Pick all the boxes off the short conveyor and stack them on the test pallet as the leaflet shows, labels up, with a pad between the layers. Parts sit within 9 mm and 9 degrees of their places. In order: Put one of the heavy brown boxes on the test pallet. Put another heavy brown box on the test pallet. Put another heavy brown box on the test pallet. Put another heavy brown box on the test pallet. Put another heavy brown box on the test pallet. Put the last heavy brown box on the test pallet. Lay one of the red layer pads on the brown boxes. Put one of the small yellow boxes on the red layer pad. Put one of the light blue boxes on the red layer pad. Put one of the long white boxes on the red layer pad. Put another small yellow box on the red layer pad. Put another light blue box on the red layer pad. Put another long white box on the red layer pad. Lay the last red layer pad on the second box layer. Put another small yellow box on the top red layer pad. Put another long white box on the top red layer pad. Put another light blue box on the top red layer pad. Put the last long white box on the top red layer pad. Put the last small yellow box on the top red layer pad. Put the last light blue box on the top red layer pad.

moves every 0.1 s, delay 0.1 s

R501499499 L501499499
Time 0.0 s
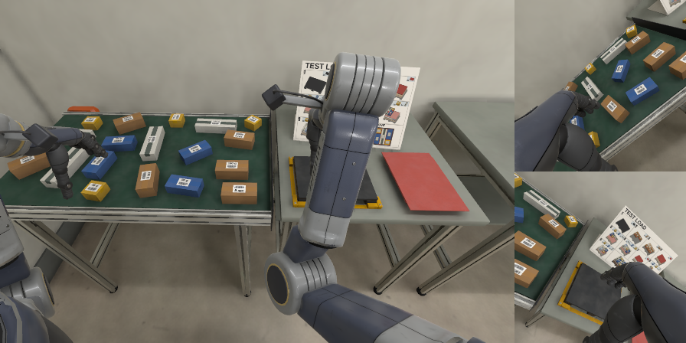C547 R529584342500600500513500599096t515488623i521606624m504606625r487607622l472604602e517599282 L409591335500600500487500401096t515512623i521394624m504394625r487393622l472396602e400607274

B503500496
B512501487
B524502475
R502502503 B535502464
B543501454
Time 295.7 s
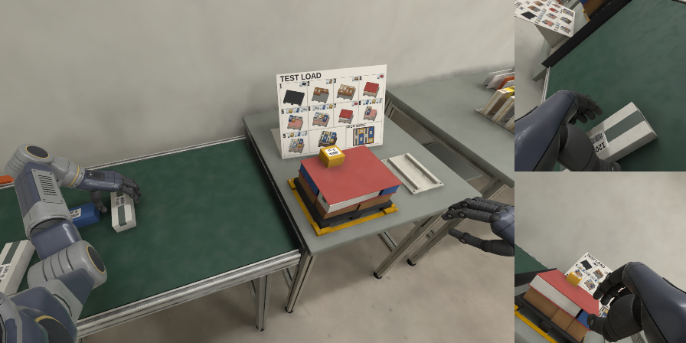C547 R601607312463570561464429560021t515528624i521565626m504564625r487565622l473567610e581627224 L396649354500600500409500459076t515499624i521408626m504408625r488407622l473406607e415610288

L500506499
hold
hold
hold
Lt500491500i500507500m500508500r500508500l500508502
Lt500488500i500511500m500512500r500512500l500511502
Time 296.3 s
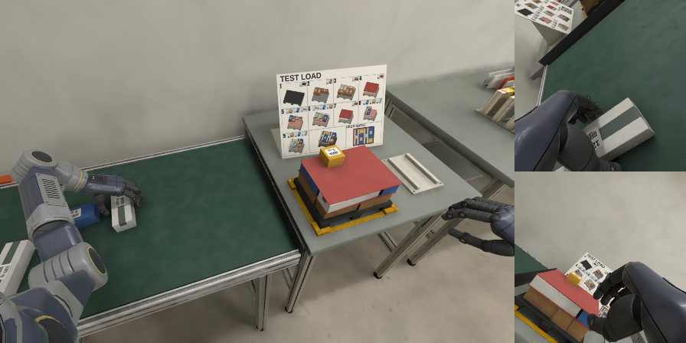C547 R601607312463570561464429560021t515528624i521565626m504564625r487565622l473567610e581627224 L396651354500600500409500459073t515497624i521410626m504409625r488408622l473408608e415610287

Lt500488500i500511500m500512500r500512500l500508501
Lt500499500i500499500m500501500r500505500l500504500
Lt500491500i500503500m500502500r500504500l500504500
Lt501481497i500509499m500504499
Lt502473495i500515498m500508499r500504500l500504500
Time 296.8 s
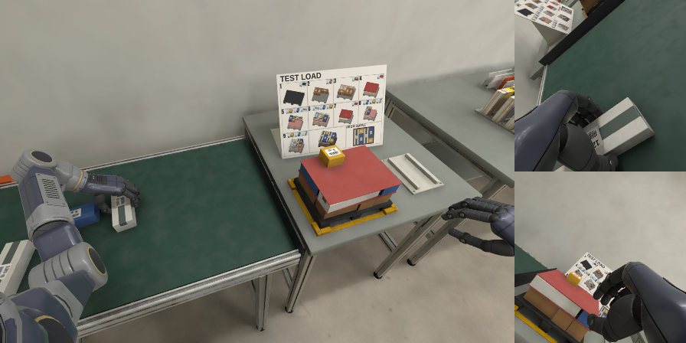C547 R601607312463570561464429560021t515528624i521565626m504564625r487565622l473567610e581627224 L396651354500600500409500459050t515484625i521419626m504419625r488420622l473419609e415610287

Lr500504499
Lt501477495i499514498m500510499l500504500
Lt500479496i499513498m500509499
Lt500482497i500511499m500507499
Lt499484497i500509499m500506499l499500500
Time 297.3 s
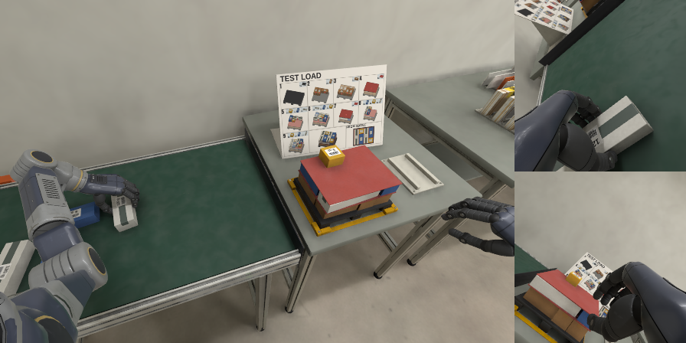C547 R601607312463570561464429560021t515528624i521565626m504564625r487565622l473567610e581627224 L396651354500600500409500459048t516484624i521420625m504421625r488421621l473423609e415610287

Lt499487498i500507499m500505499r500502500
L500497499t499490498i500506499m500504499
L500493499t499491499i500505500r500501500l501500500
L501485499t499491499i500504500
L501476500t499489499i500505500l500501500
L503466499t499488498
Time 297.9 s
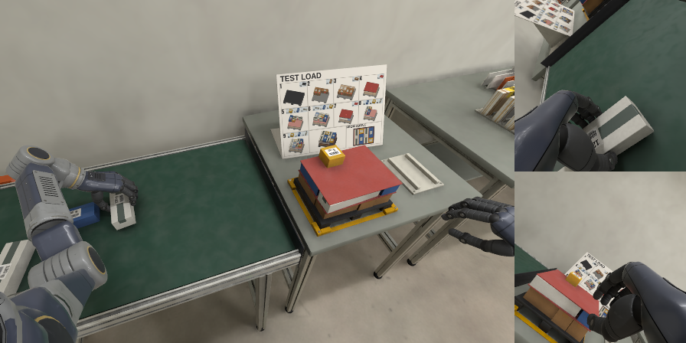C547 R601607312463570561464429560021t515528624i521565626m504564625r487565622l473567610e582627224 L396645354500600500409500459049t515485624i521421625m504421625r488421621l473422609e415609288

L508458497t499487498i500506499
L519459495500501500500
L533466493
L543476492499502500500r500502500e508511493
L548484491499503500500e504513487
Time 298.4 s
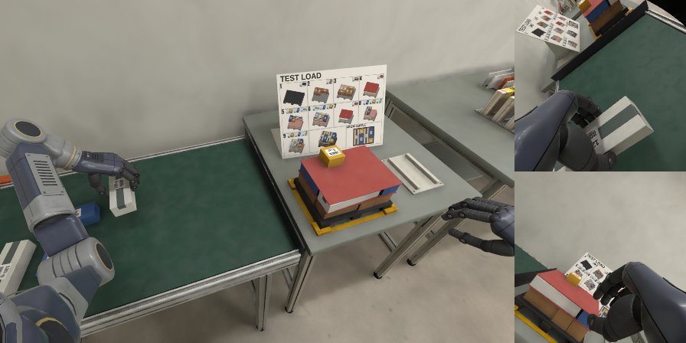C547 R601607312463570561464429561021t515528624i521565626m504564625r487565622l473567610e581627224 L409626352499600500408499461049t515485624i521421625m504421625r488420621l472423609e418611288

L550488490e507512489
L551488491500502499500e510511493
L551488492500502499500e506507494
L551488492500502499500e499504494
L550487492500502499500e494500495
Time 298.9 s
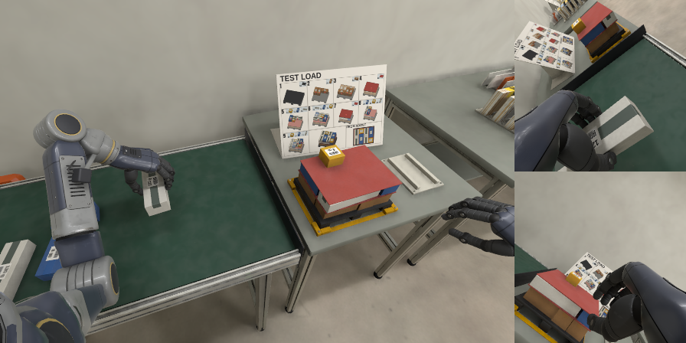C547 R601607312463570561464429560021t515528624i521565626m504564625r487565622l473567610e581627224 L437620348499600500406499465049t514485624i521421625m504421625r487421622l472423609e420616284

L548488492500502499500e492497498
L548489492500502500500e491494501
L549489493500502499500e491491505
L549488493500502499500
L548488491500502499500
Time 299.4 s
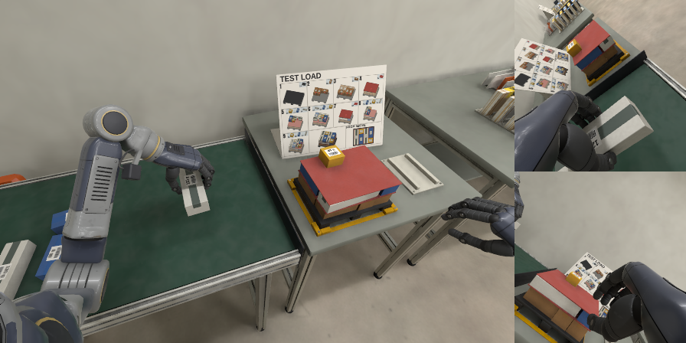C547 R601608312463570561464429560021t515528624i521565626m504564625r487565622l473567610e581627224 L464614344499600499405499469049t514485624i521421625m504421625r487421622l472423609e418613286

L546488491501502499500e512496515
L541489492501502500500
L535491493
L528492495500501499500
L520494496
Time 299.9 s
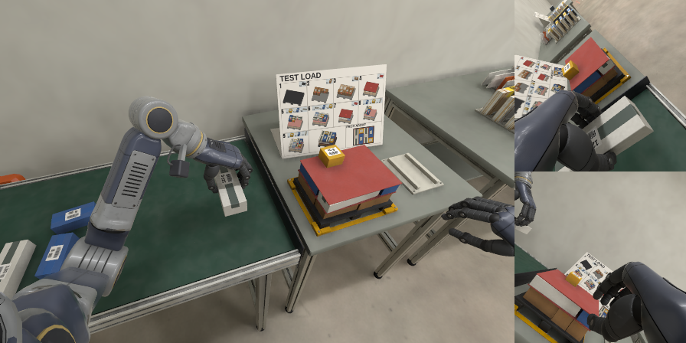C547 R601607312463570561464429560021t515528624i521565626m504564625r487565622l473567610e581627224 L484609340499600500404499471049t514485624i521421625m504421625r487421622l472423609e423611292

L512496498
L506498499
hold
L499499499
hold
hold
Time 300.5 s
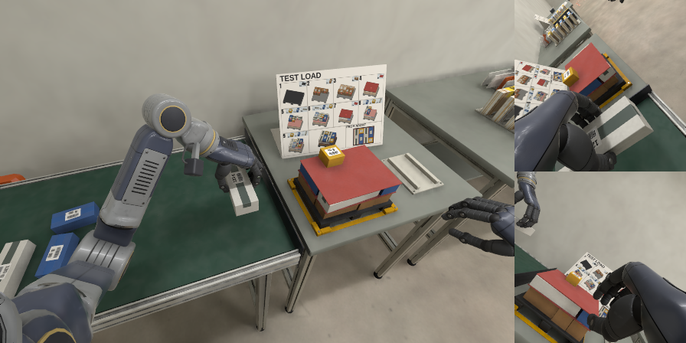C547 R601607312463570561464429560021t515528624i521565626m504564625r487565622l473567610e581627224 L489608339500600500404500472049t514485624i521421625m504421625r487421622l472423609e426610295

hold
hold
L498499499
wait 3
B501497500
B505489500
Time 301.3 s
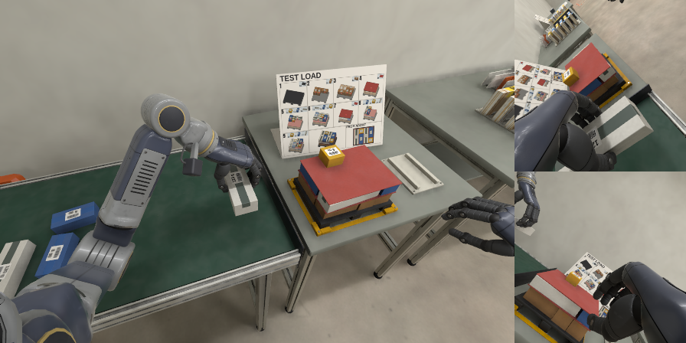C547 R601607312463570561464429560021t515528624i521565626m504564625r487565622l473567610e582627224 L488608339500600500404500472049t514485624i521421625m504421625r487421622l472423609e426610294

Lt501487499m501505499l500501500 B511477500
B516465500
B520455500
B523448500
Lt500488498l500501500 B525445500
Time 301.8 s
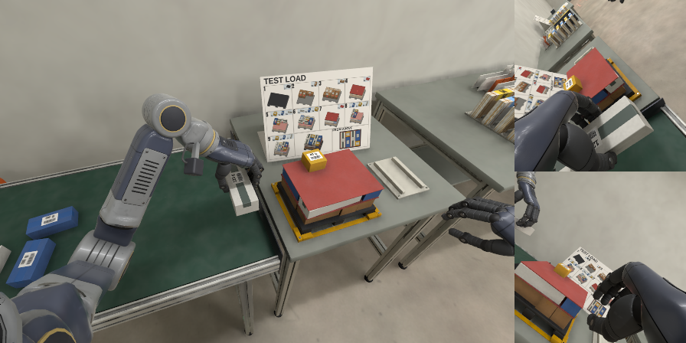C547 R601607312463570561464429561021t515528624i521565626m504564625r487565622l473567610e582627224 L489608340500600500404500472049t515485625i521421625m505421625r487421622l472424609e426609295

B526444500
Lt500489498i500505500m500504499 B525445500
B523449500
B520456500
Lt500488499i499506500m500505499 B516465500
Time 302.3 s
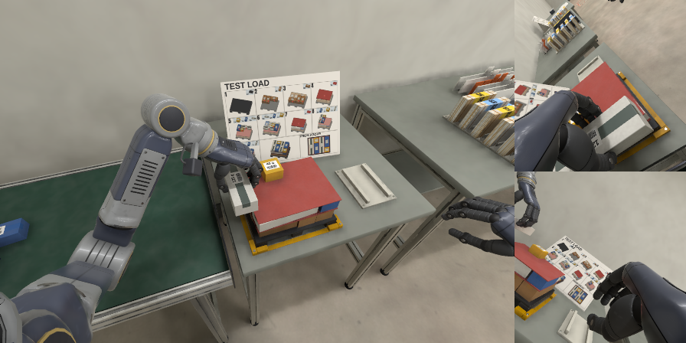C547 R600608312463570561464429561021t515528624i521565626m504564625r487565622l473567610e580627223 L488608339499600500404499472049t515485624i521420625m504421625r487421622l472425609e424610294

B511476500
B505489500
Li500506499
hold
Lt500490498i500505499m500504499
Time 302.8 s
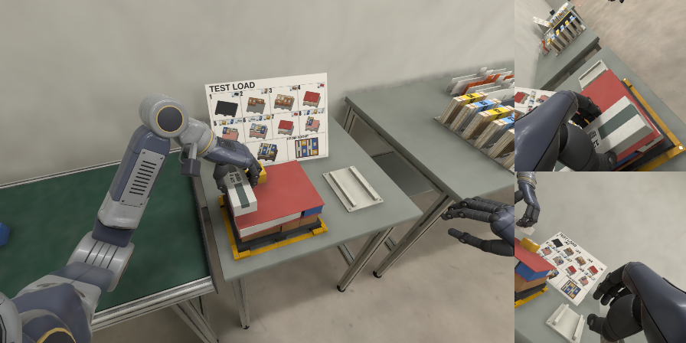C547 R600607312464570561464429560021t515528624i521565626m504564625r487565622l473567610e581627224 L488608339500600500404500472049t515485625i521421625m504421625r487421622l472425609e426610294

Li500504500
hold
Lt500488499i500505500r501502500
Lt500486498i500507499m500505499
hold
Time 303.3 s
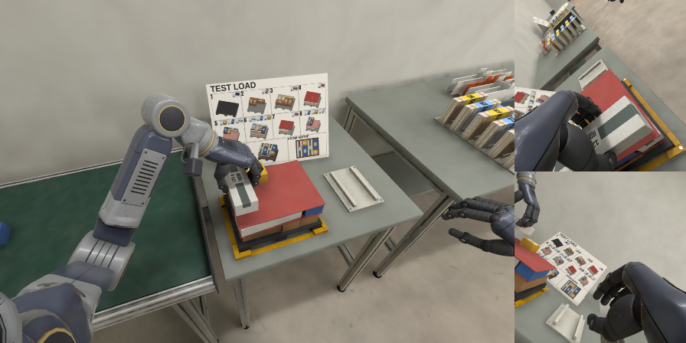C547 R600607312463570561464429560021t515528624i521565626m504564625r487565622l473567610e581627224 L488608339500600500404500472049t515485624i521420626m504421625r488421622l472425609e425610294

hold
L500502500t500487499i500506500
L500506500
L500512500
L500516501t499488498
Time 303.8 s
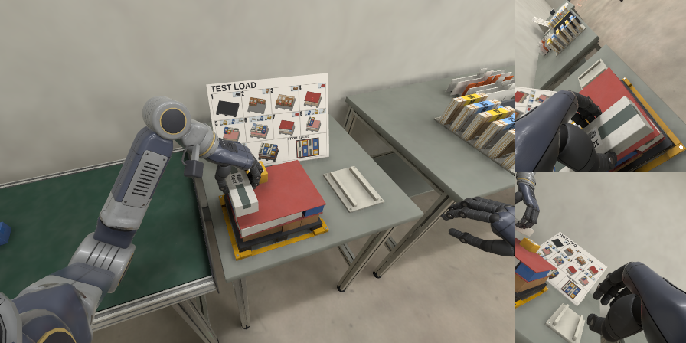C547 R601607312463570561464429560021t515528624i521565626m504564625r487565622l473567610e581627224 L488610340500600500404500472049t515485625i521421626m504421625r488421622l472425609e426610294

L500515500t499489498i500505499m500504499
L500512499501501500500t499490498
L499508498t500491499i500504500
L499505498t500489499
Lt500487498i500506499
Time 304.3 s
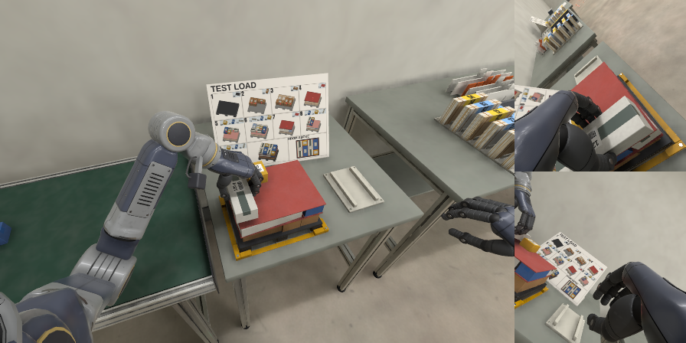C547 R601607312463570561464429560021t515528624i521565626m504564625r487565622l473567610e581627224 L489617340500600500404500473049t515485624i521421626m504421625r488421622l472425609e426614290

Lt500486498i500506499m500505499
Lt500487498
hold
L500500500
L502503500
L503506501
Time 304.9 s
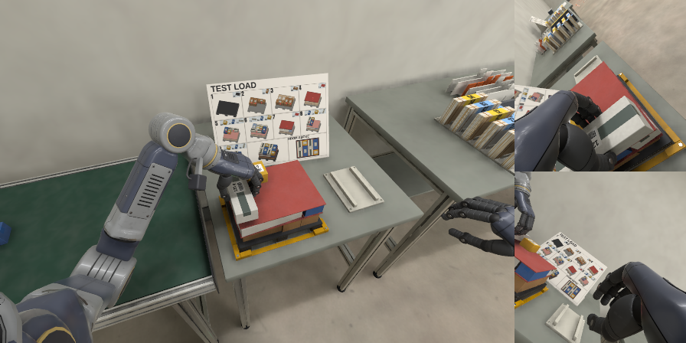C547 R601607312463570561464429560021t515528624i521565626m504564625r487565622l473567610e581627224 L489618340500600501404500472049t515485624i521421625m504421625r488421622l472425609e426615289

L503507500
L502507500
L500506499t500488499i500505500r500502499
L499504499
hold
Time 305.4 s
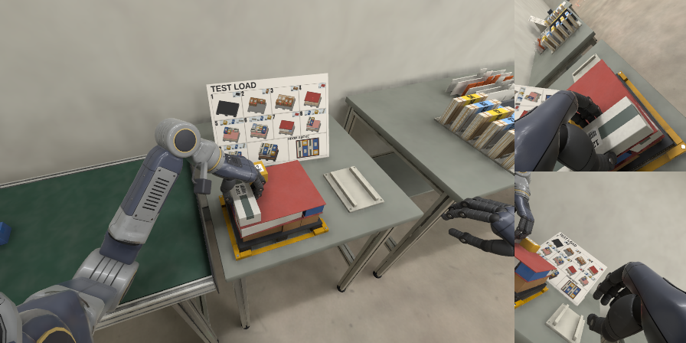C547 R601607312463570561464429560021t515528624i521565626m504564625r487565622l473567610e581627224 L490621341500600501404500473049t515485624i521421625m504421625r488421622l473424609e427616288

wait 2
L499502499t500491499i500504500m501503500r500501500
Lt500497500i500501500m500501500
Lt500501500i500499500m500499500r500499500l500499500
Lt500502500i500498500m500498500r500498500l500497500
Lt500503500i500496500m500496500r500496500l500496500
Lt500504500i500495500m500496500r500495500l500497500
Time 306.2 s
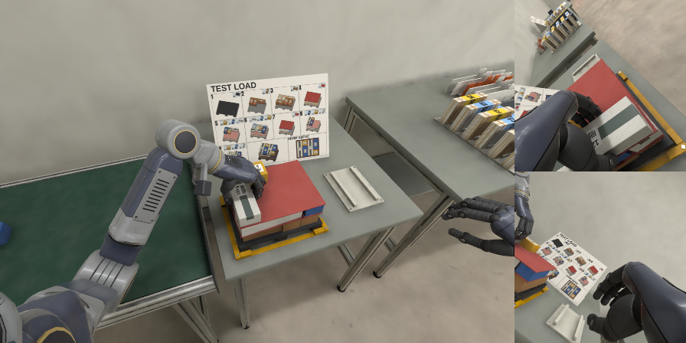C547 R601607312463570561464429560021t515528624i521565626m504564625r487565622l473567610e581627224 L490622341500600501404500473053t515487625i521419626m504419625r488420621l473422609e427616288

Lt500508500i500493500m500493500r500492500l500487499
Ll500488500
Lt500504500
Ll500499500
hold
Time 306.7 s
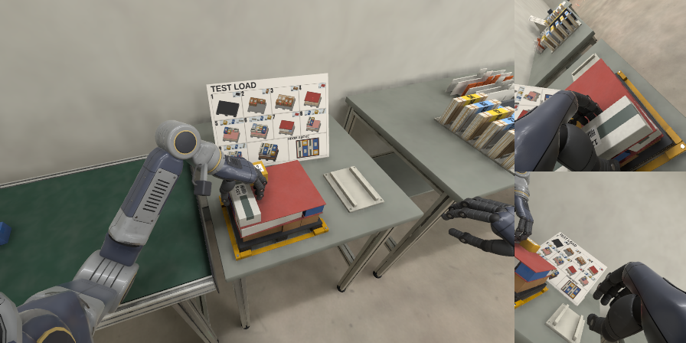C547 R601607312463570561464429560021t515528624i521565626m504564625r487565622l473567610e581627224 L490622341500600501404500473068t515495625i521411626m504412625r488411621l473410609e427616287

hold
L499495499t500504500i500496500m500496500r500496500l500496499
L499489499
L499480499
L497475499
L485476497
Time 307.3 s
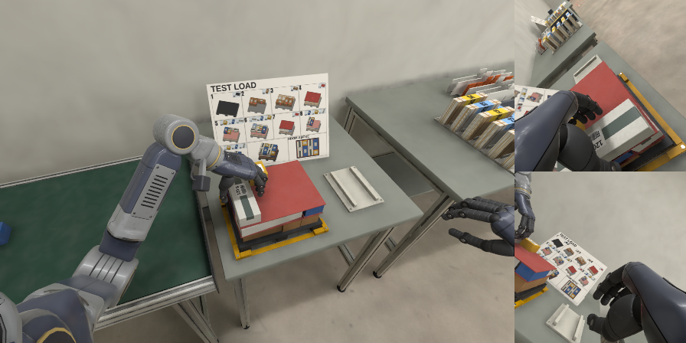C547 R601607312463570561464429560021t515528624i521565626m504564625r487565622l473567610e581627224 L490617341500600501404500472075t515498625i521408626m504408625r488408621l473408608e427614290

L471481495
L459494492500501499500
L453506490e475505479
L450512489499502500500e465501474
L448513490e461495472
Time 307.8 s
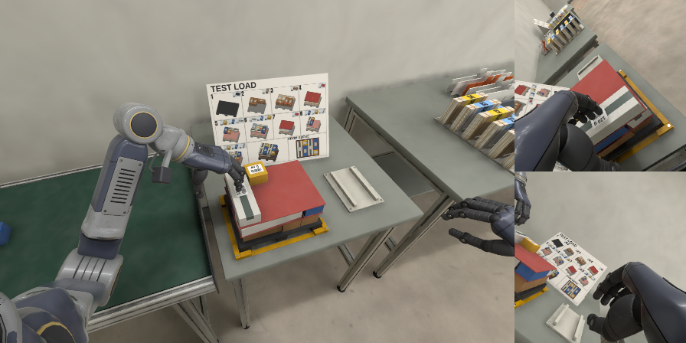C547 R601607312463570561464429560021t515528624i521565626m504564625r487565622l473567610e581627224 L471612337501600501404501474076t515499625i521408626m504408625r488407621l473408608e415613284

L449512490e462492470
L450511489500501500500e467492470
L450511490500502500500e472491471
L450513490e475490472
L450513491499501500500e479490474
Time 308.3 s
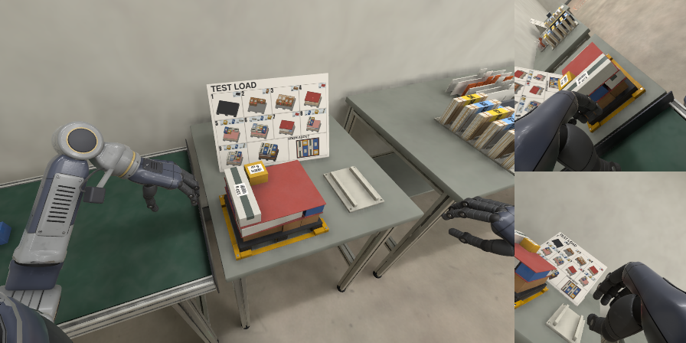C547 R601607312463570561464429560021t515528624i521565626m504564625r487565622l473567610e581627224 L444619332501600501403501476076t515499625i521408626m504408625r488407621l473408608e398609267

L450513491499502500500e481488476
L450513491e482487478
L450513491500501501500
L449512492500501501500
L449511492500501500500e490490490
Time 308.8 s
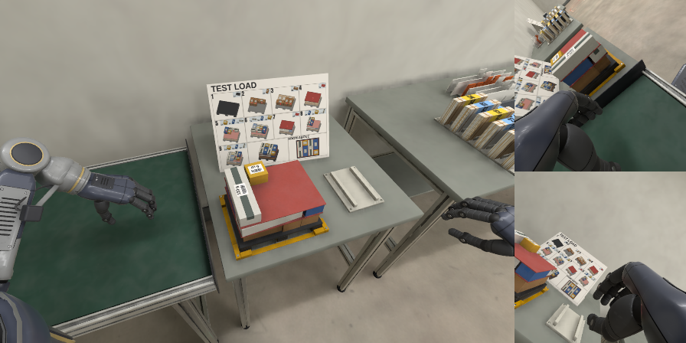C547 R601607312463570561464429560021t515528624i521565626m504564625r487565622l473567610e582627224 L419626328501600500402501478076t515499625i521408626m504408625r488407621l473408608e391605257

L450512490500502500500e485482488
L452513489
L456512490500501501500e491487496
L461510492
L469506493500501501500
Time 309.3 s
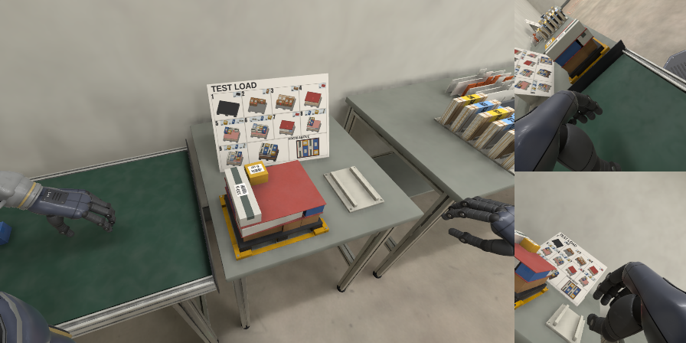C547 R601607312463570561464429560021t515528624i521565626m504564625r487565622l473567610e582627224 L390633323501600500402501481076t515499625i521408626m504408625r488407621l473408608e385597252

L476504494
L484503496
L491502498
L496501499
hold
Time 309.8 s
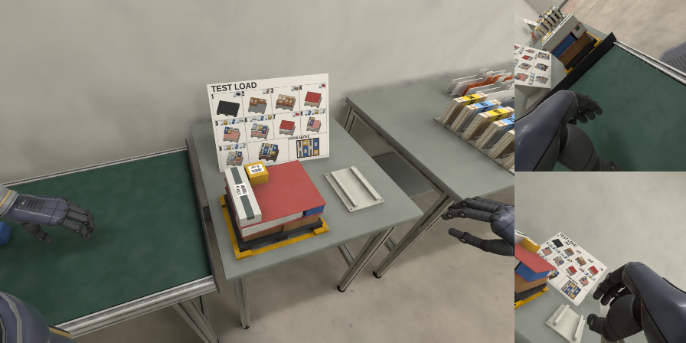C547 R601607312463570561464429560021t515528624i521565626m504564625r487565622l473567610e582627224 L380635321501600500402500482076t515499625i521408626m504408625r488407621l473408608e384595253

hold
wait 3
L502499499
hold
hold
hold
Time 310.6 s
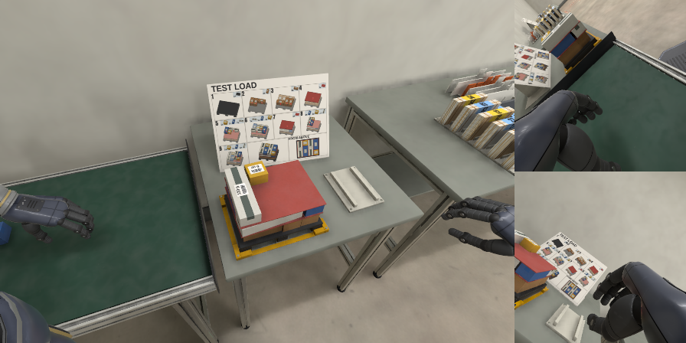C547 R601607312463570561464429560021t515528624i521565626m504564625r487565622l473567610e582627224 L380635321500600500402500482076t515499625i521408626m504408625r488407621l473408608e384595253

B499502500
B495510500
B490521500
B485532500
L495501497500500499500 B481541500
B477548500
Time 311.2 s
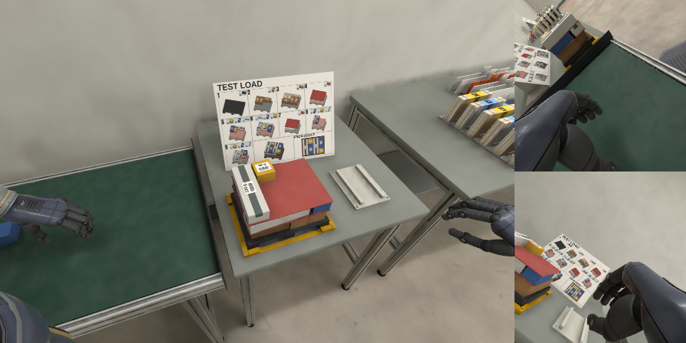C547 R600608312463570561464429560021t515528624i521565626m504564625r487565622l473567610e580627223 L380635321500600500402500482076t515499625i521408626m504408625r488407621l473408608e382595252

B474553500
B473557499
B472558499
B473557500
L500500500 B474554500
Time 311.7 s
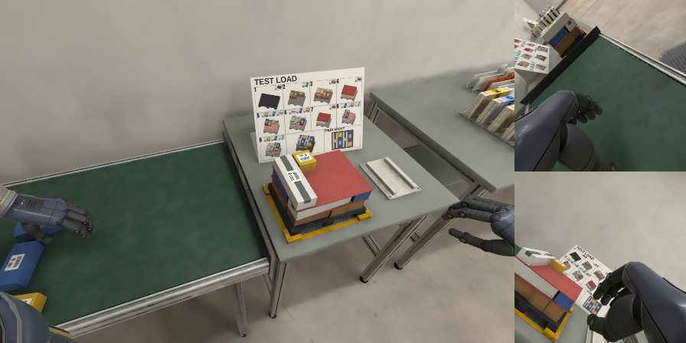C547 R601607312463570561464429560021t515528624i521565626m504564625r487565622l473567610e582627224 L380635321500600500402500482076t515499625i521408626m504408625r488407621l473408608e384595253

B476550500
B479543500
B484534500
B489524500
B494513500
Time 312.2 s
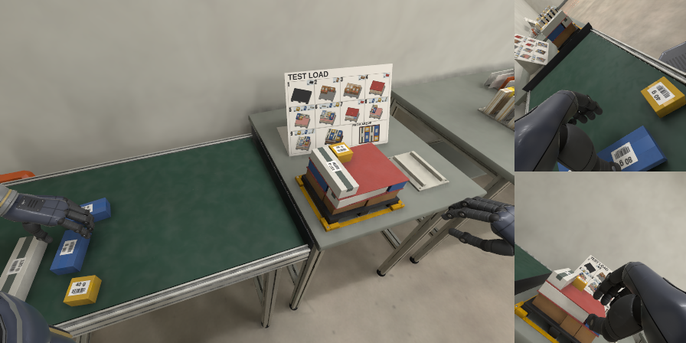C546 R601607313464570561464429560021t515528624i521565626m504564625r487565622l473567610e582627224 L381636322501600500402501482076t515499625i521408626m504408625r488407621l473408608e384595253

hold
hold
hold
hold
hold
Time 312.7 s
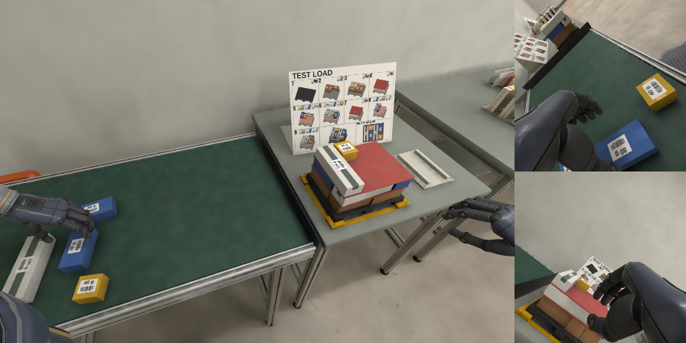C547 R601607312463570561464429561021t515528624i521565626m504564625r487565622l473567610e581627224 L380635321500600499402500482076t515499625i521408626m504408625r488407621l473408608e383595253

hold
hold
hold
L501503499
L499508499
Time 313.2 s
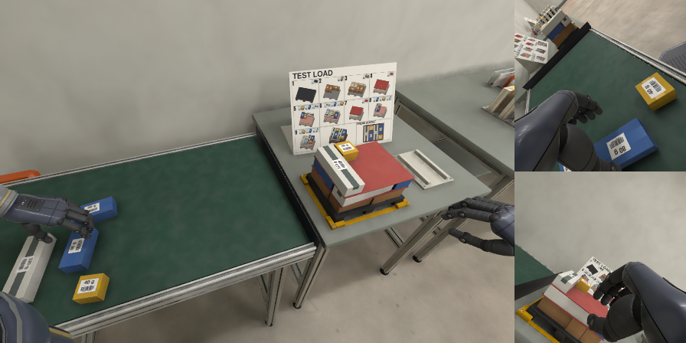C547 R601607312463570561464429560021t515528624i521565626m504564625r487565622l473567610e582627224 L380635321500600500402500482076t515499625i521408626m504408625r488407621l473408608e384595253

L498515498
L498520498
L499521498
L499520498501500501500
L500517498
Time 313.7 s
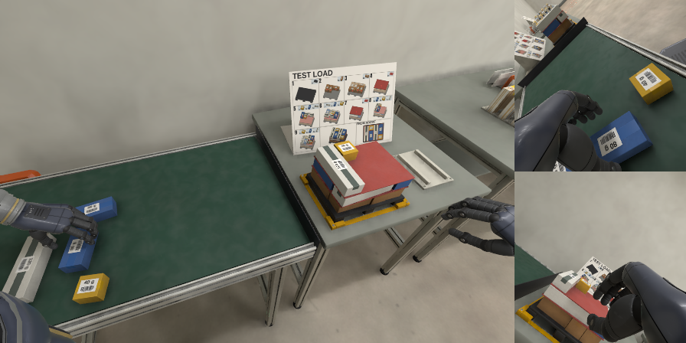C547 R601607312463570561464429560021t515528624i521565626m504564625r487565622l473567610e582627224 L380645321500600500402500482076t515499625i521408626m504408625r488407621l473408608e386599253

L501513499
L501508500
L500505499
L500502499
hold
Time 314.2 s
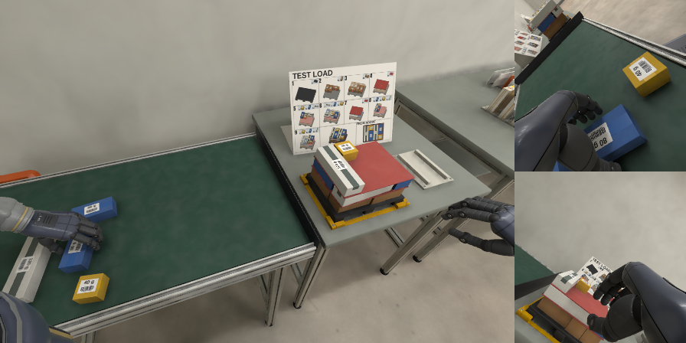C547 R601607312463570561464429560021t515528624i521565626m504564625r487565622l473567610e582627224 L379651321500600500402500482076t515499625i521408626m504408625r488407621l473408608e387600253

hold
Lt500493500i500507500m500508500r500509500l499509501
Lt500489500i500510500m500512500r500513500l499512501
Lt500489500i500510500m500512500r500513500l500508501
Lt500490500i500509500m500505500r500505500l500504500
Lt500502500i500504500m500504500r500503500
